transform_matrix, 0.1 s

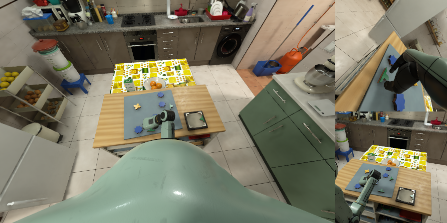R 466 119 55, 25 4 -97, -8 100 1, 19, tips 19 30 149, 20 82 150, 8 53 89, -13 49 80. Camera 100 -1 847, 54 -1 -84, -2 -100 0
matrix: -0.963 -0.084 0.255 0.466 -0.078 0.996 0.035 0.119 -0.257 0.014 -0.966 0.055; gripper: 0.019; thumb: 0.019 0.030 0.149; index: 0.020 0.082 0.150; middle: 0.008 0.053 0.089; ring: -0.013 0.049 0.080

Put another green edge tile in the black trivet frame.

matrix: -0.963 -0.083 0.255 0.467 -0.077 0.996 0.036 0.120 -0.257 0.015 -0.966 0.052; thumb: 0.019 0.029 0.149; middle: 0.007 0.052 0.090; ring: -0.014 0.049 0.079
